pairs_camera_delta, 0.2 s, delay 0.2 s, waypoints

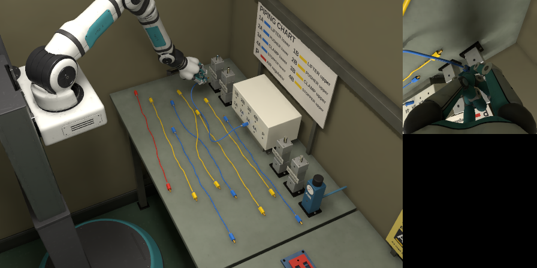R 10 -248 2031, 59 31 74, 67 -70 -25, 20, tips 0 31 92, 10 -1 145, -2 -8 125, 7 -12 108, -9 -1 145. Base. Camera 1398, 0 -68 -73

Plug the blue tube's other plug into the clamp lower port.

position x=+2 y=+0 z=+3 rotation rx=+0.1 ry=+0.1 rz=+0.0 grip=+8 thumb thumb_x=+0 thumb_y=-3 thumb_z=+8 index index_x=-13 index_y=+1 index_z=-8 middle middle_x=-8 middle_y=-6 middle_z=-13 ring ring_x=+5 ring_y=-4 ring_z=-14 little little_x=+14 little_y=+2 little_z=-8 | base forward=+0 left=+0 turn_left=+0.0
